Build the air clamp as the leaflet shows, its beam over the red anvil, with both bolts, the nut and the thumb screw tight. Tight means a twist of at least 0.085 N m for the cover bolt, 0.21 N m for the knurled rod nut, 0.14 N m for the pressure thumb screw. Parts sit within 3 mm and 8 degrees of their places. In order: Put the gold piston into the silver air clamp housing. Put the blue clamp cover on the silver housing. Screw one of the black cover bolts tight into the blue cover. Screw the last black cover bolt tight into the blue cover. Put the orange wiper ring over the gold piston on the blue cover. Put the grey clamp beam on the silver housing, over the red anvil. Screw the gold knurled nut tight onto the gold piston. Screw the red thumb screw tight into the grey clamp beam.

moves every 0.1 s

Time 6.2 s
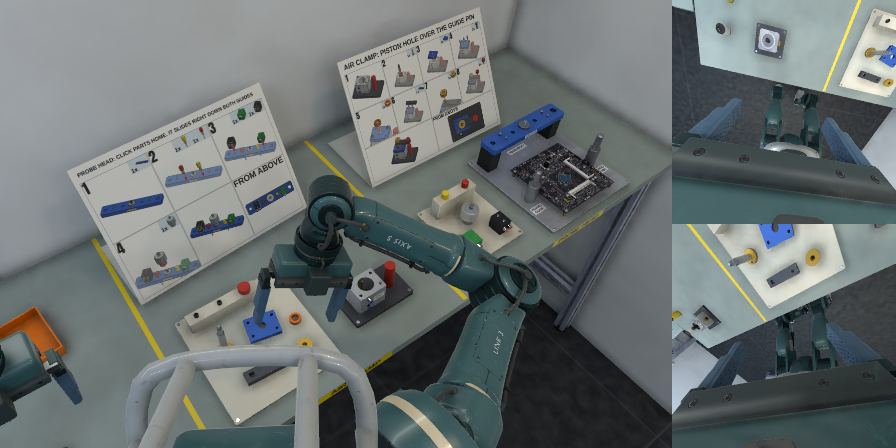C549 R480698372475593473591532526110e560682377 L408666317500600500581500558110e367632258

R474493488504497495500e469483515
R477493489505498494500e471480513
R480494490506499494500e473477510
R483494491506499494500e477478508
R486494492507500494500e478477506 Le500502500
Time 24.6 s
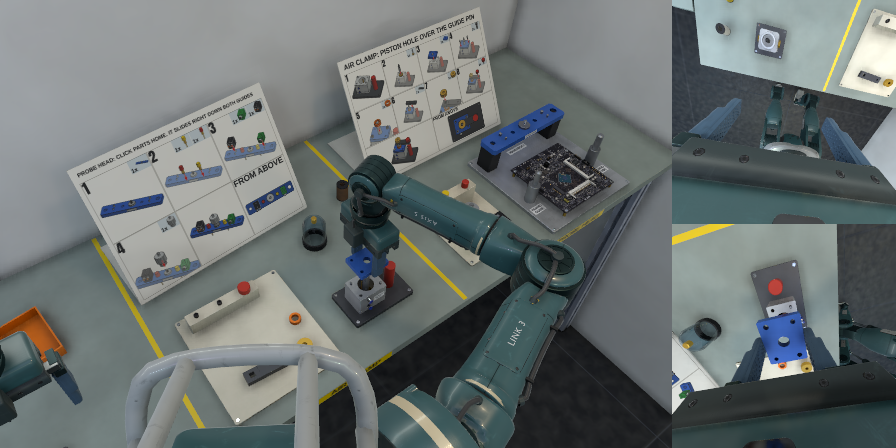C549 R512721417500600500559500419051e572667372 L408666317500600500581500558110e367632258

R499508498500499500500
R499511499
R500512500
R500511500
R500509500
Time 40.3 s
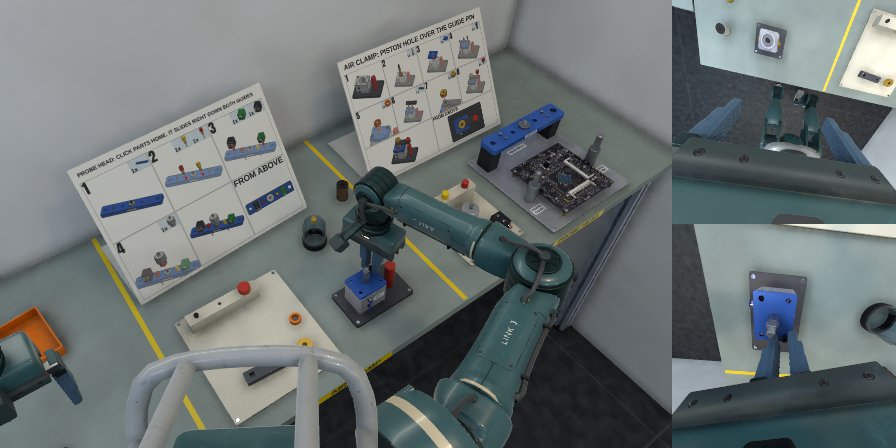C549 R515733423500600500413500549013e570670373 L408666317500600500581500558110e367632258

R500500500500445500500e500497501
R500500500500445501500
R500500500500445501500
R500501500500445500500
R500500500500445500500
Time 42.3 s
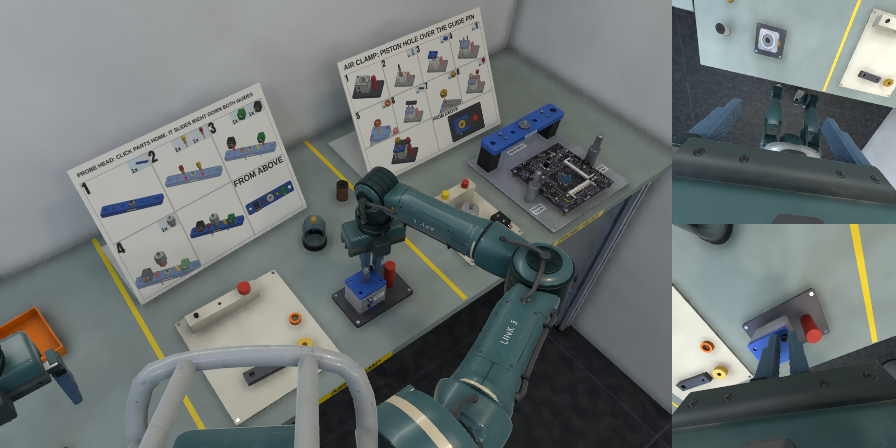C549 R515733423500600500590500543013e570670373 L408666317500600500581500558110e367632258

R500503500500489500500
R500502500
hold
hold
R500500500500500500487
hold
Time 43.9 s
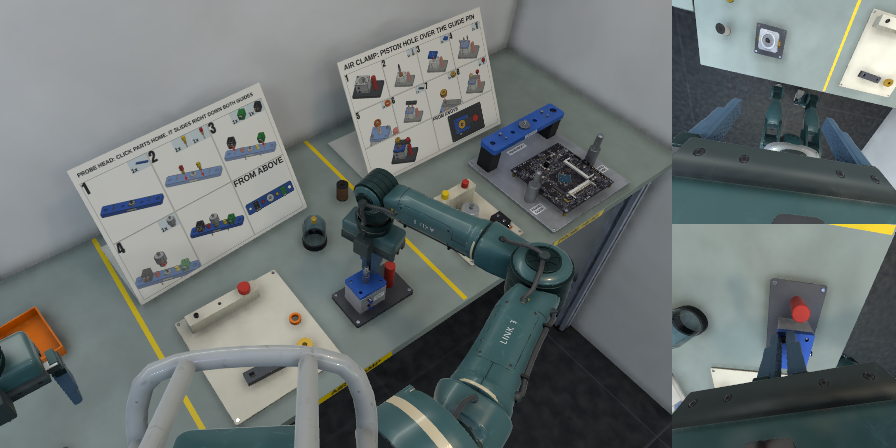C549 R515734423500600500578500437009e570670373 L408666317500600500581500558110e367632258

R500500500500555500500
R500500500500555500500
R500500500500555500500e501497500
R500500500500555500500
R500500500500555500500
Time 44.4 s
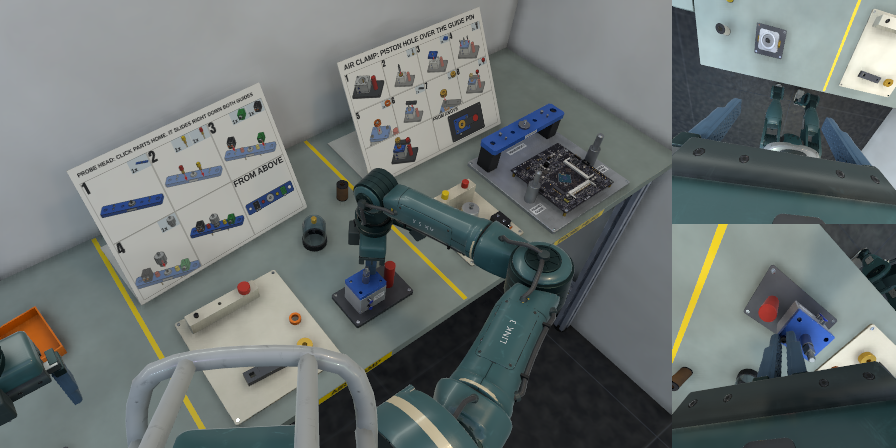C549 R515734424500600500484500401009e570670373 L408666317500600500581500558110e367632258

R500500499500554500500
R500500499500555500500
R500500499500555500500
R500500499500555500500
R500500499500554500500e501497500
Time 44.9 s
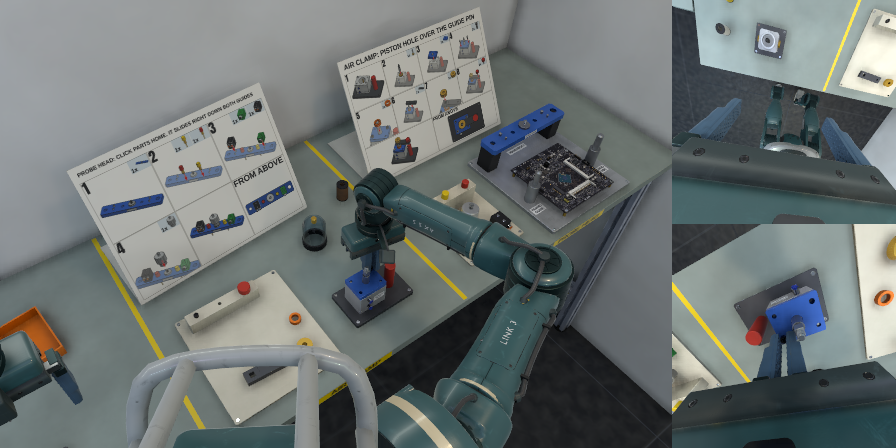C549 R515734424500600500407500464009e570671373 L408666317500600500581500558110e367632258

R500500499500554500500
R500500499499555500500
R500500499499555501500
R500500499500555500500
R500500499500555500500
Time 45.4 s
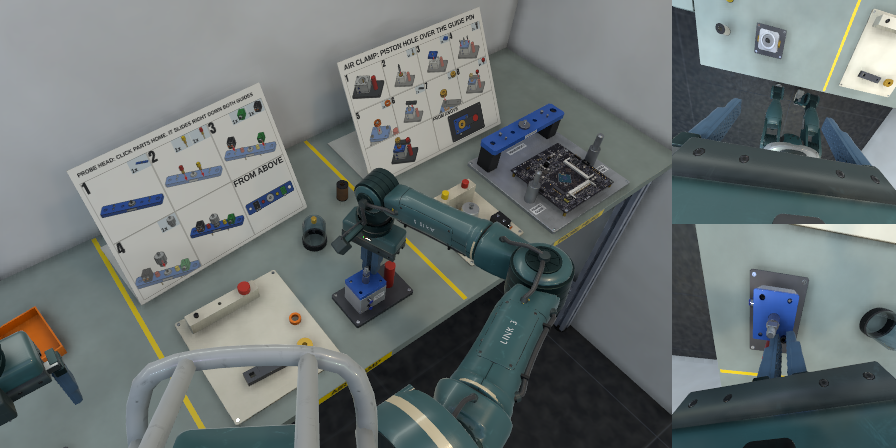C549 R515734424500600500422500562009e570670373 L408666317500600500581500558110e367632258

R499500499500554500500
R499500499500555500500e499499501
R499500499500555500500
R499500499499551501500
R499500499499532501500
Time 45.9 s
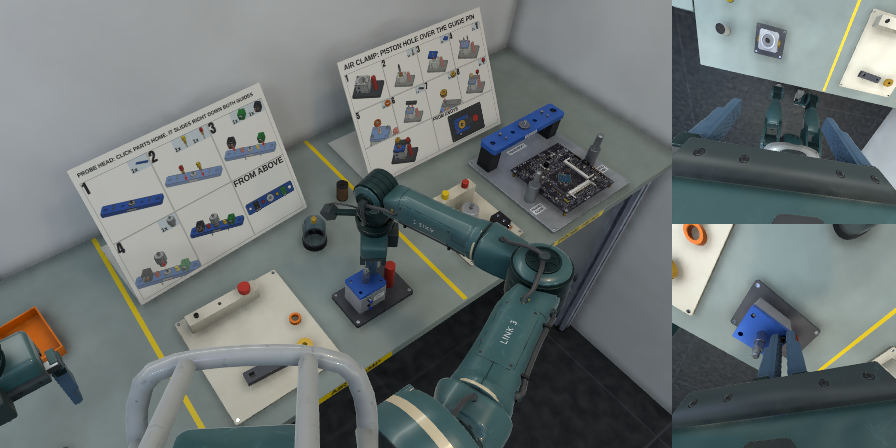C549 R515734424500600500512500599009e570671373 L408666317500600500581500558110e367632258

R499500500500511500500
hold
hold
R499500500500499500515
R499500500500500500504
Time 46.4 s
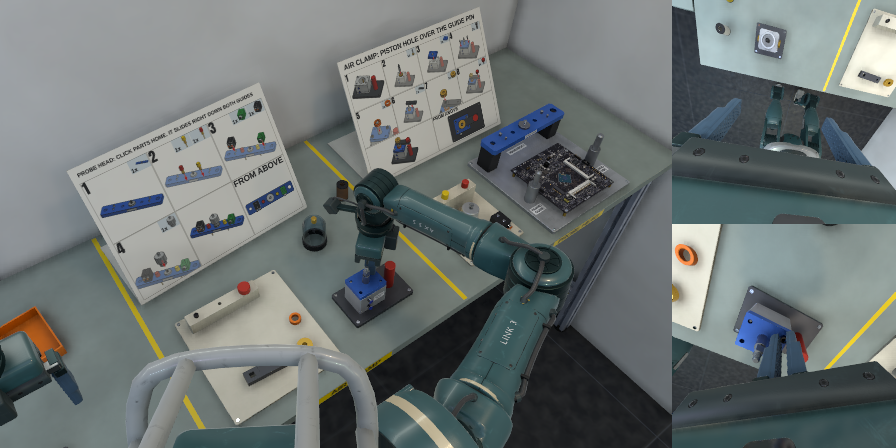C549 R515734423500600500521500598009e570671373 L408666317500600500581500558110e367632258

hold
hold
R501500500500496500500
R501498500500476500500
R500497500500456500500
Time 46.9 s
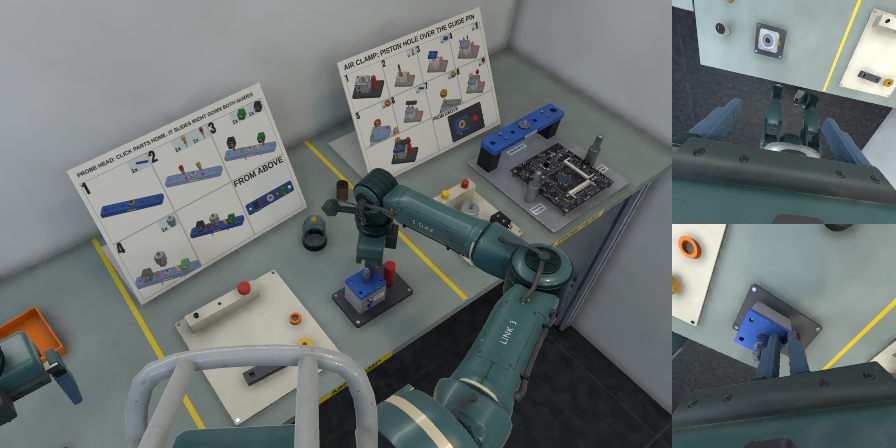C549 R515733423500600500506500600013e570671373 L408666317500600500581500558110e367632258

R500498500500447500500e501497500
R500499500500445500500
R500499500500445500500
R500500500500445500500
R500500500500445500500
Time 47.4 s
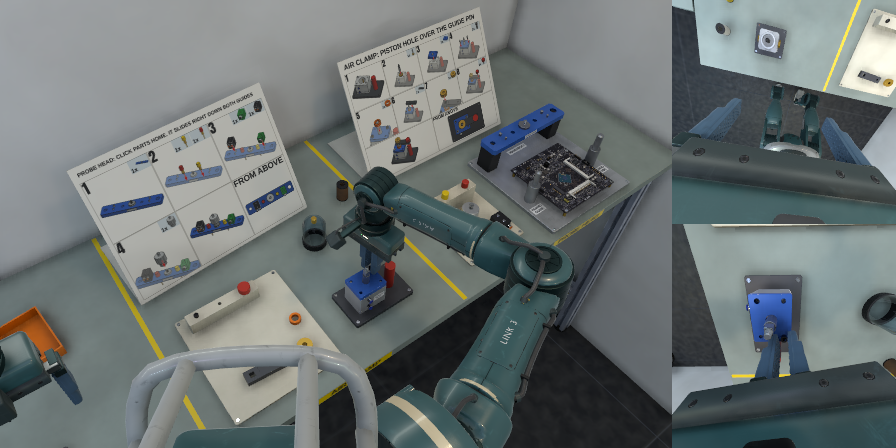C549 R515733423500600500418500557013e570670373 L408666317500600500581500558110e367632258

R500500500500445500500
R500500500500446500500e501497500
R500500500500445500500
R500500500500445500500
R500500500500446500500
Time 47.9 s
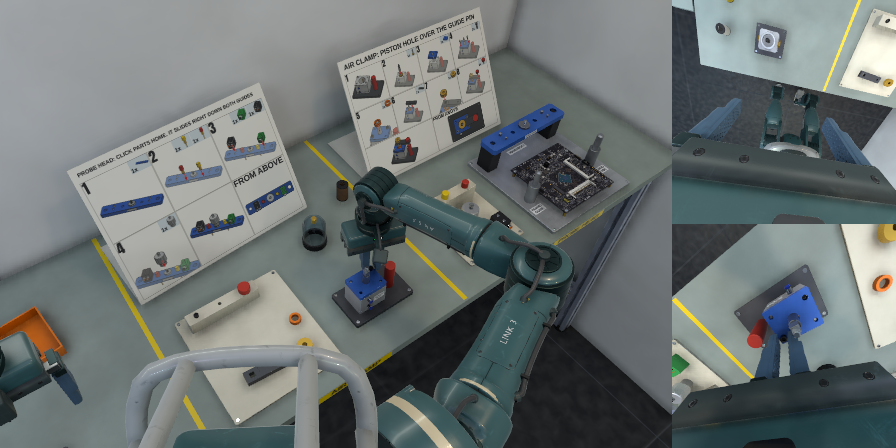C549 R515733423500600500409500458013e570670373 L408666317500600500581500558110e367632258

R500500500500445500500
R500500500500445500500
R500500500500446500500
R500500500500445500500e500497501
R500500500500445500500
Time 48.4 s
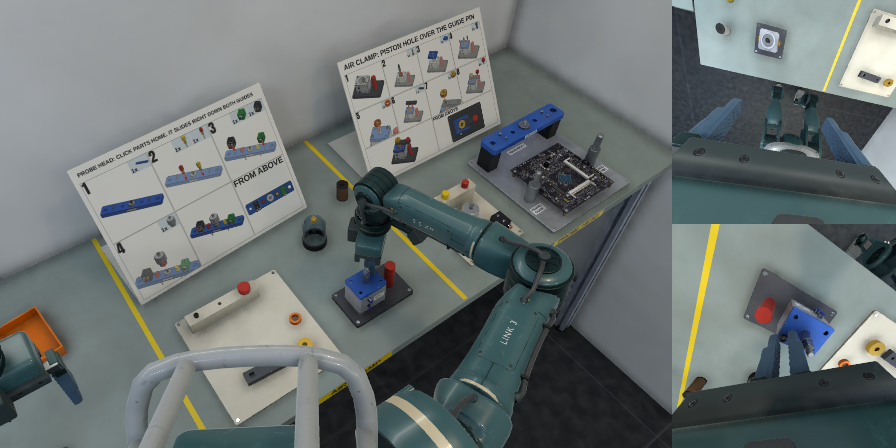C549 R515733423500600500490500400013e570670373 L408666317500600500581500558110e367632258

R500500500500445500500
R501500500500445500500
R500500500500445500500
R500500500500445500500
R500500500500445500500
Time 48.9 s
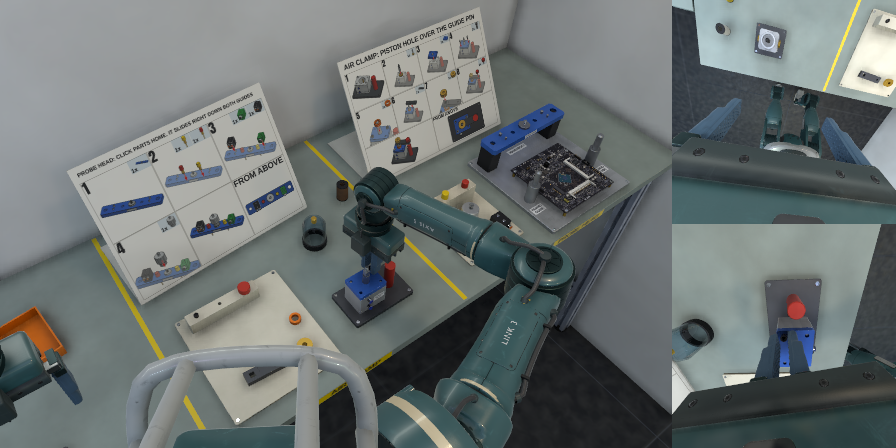C549 R515733423500600501581500441013e570670373 L408666317500600500581500558110e367632258

R500500500500446500500e500497501
R500500500500445500500
R500500500500445500500
R500501500500449499500
R500502500500469500500
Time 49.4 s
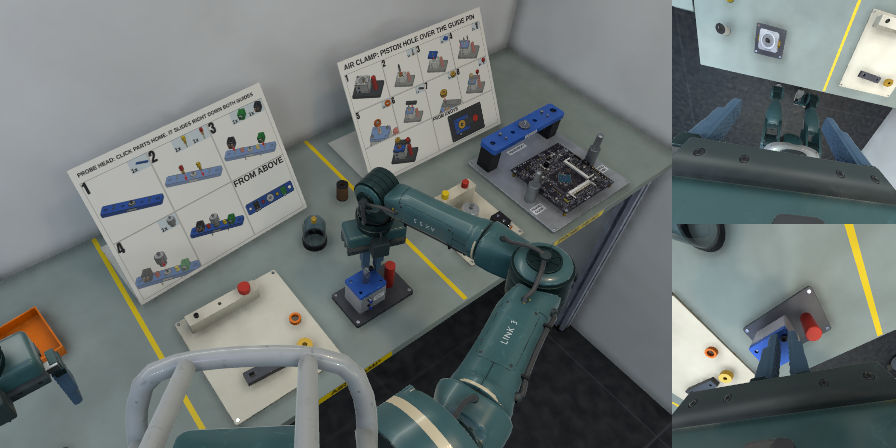C549 R515733423500600500592500538013e570670373 L408666317500600500581500558110e367632258

R500503500500489500500
hold
R500501500
hold
hold
R500500500500500500487
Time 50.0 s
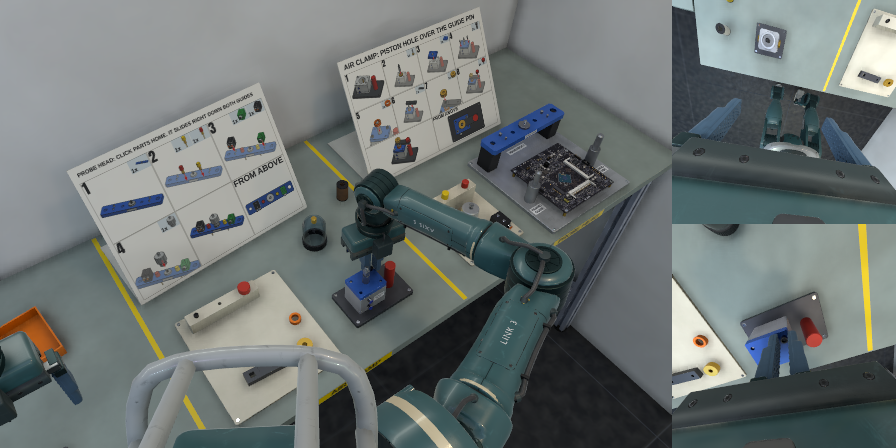C549 R515734423500600500588500547013e570670373 L408666317500600500581500558110e367632258

hold
hold
hold
R500500500500513500500
R500500500500535500500
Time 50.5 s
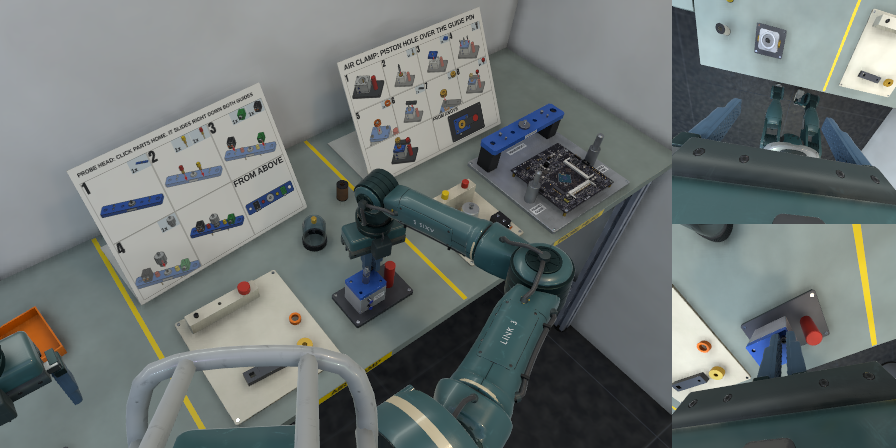C549 R515734423500600500594500533008e570670373 L408666317500600500581500558110e367632258

R500500500500550500500
R500500500500554500500
R500500500500555500500e500496501
R500500500500555500500
R500500500500555500500
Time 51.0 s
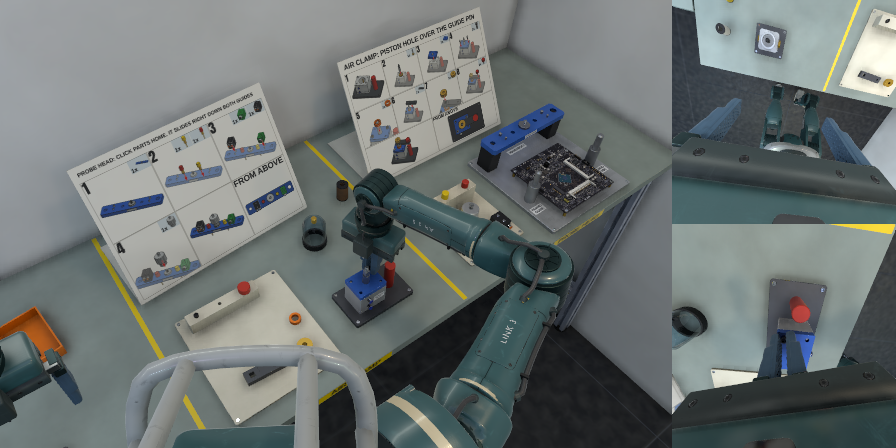C549 R515734423500600500577500436008e570670373 L408666317500600500581500558110e367632258

R500500500500554501500
R500500500500555501500
R500500500500555500500
R500500500500555500500
R500500500500555500500
